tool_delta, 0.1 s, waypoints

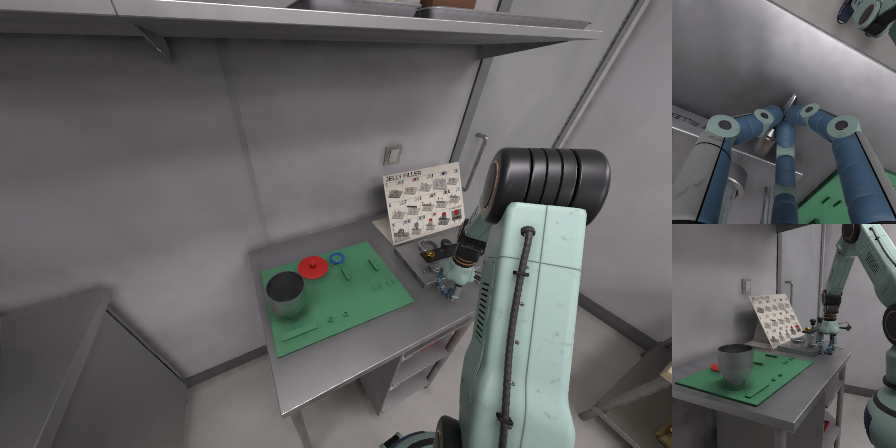R 377 637 467, 0 100 0, -94 0 -33, 4, tips 0 -10 147, 9 5 147, -6 5 145. Base. Camera 665, 0 60 80, 100 0 0

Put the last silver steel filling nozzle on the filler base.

R498499502500500500499t500499500i500499500m501500500
